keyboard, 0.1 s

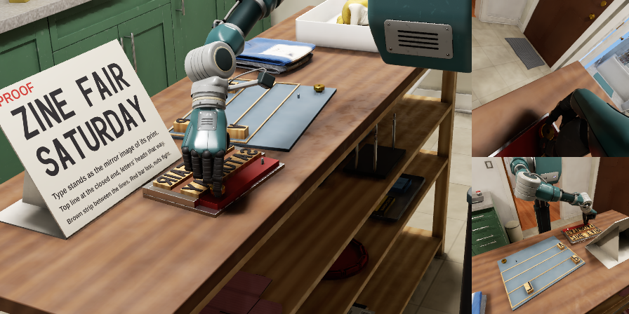R -61 626 1250, 0 100 0, -10 0 -100, 10, tips 13 28 124, 17 62 125, 7 44 68, -9 40 61, -21 40 55. Base. Camera 664, -2 41 91, 100 5 0

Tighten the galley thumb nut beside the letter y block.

> x10
